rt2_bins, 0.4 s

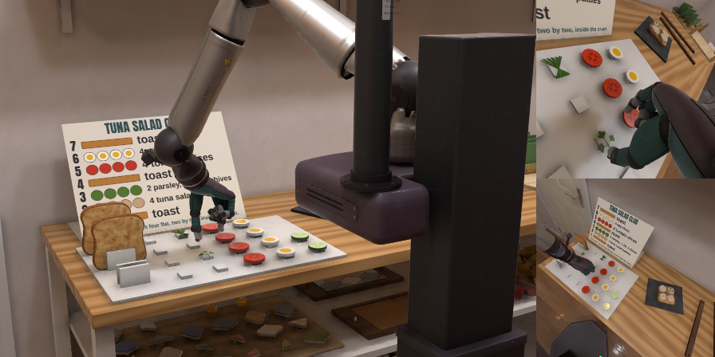R 463 200 67, 0 0 -100, 46 -89 1, 38, tips 15 10 124, 15 83 126, 6 43 74, -10 40 66, -21 40 60. Base. Camera -831 708 529, 87 -44 -24, -45 -89 -1

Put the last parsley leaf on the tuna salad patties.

0 127 131 126 128 128 126 155 128 128 128 128 128 128 128 128 128 128 128 128 128 128 128 128 128 128
